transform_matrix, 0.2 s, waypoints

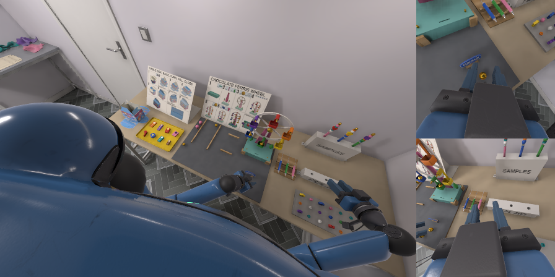R 480 -393 218, 80 28 -53, 33 -94 0, 33. L 396 -81 66, 55 -48 -68, -66 -75 1, 36. Base. Camera 93 31 823, 49 24 -84, 44 -90 0
right matrix: 0.500 0.334 0.799 0.480 0.178 -0.942 0.283 -0.393 0.848 0.001 -0.531 0.218; gripper: 0.033
left matrix: 0.516 -0.659 0.547 0.396 -0.447 -0.752 -0.484 -0.081 0.731 0.005 -0.683 0.066; gripper: 0.036
base: 0.000 0.000 0.000

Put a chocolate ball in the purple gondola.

right matrix: 0.505 0.334 0.796 0.480 0.175 -0.943 0.284 -0.393 0.845 -0.004 -0.534 0.219
left matrix: 0.516 -0.659 0.547 0.397 -0.447 -0.752 -0.484 -0.081 0.730 0.005 -0.683 0.033
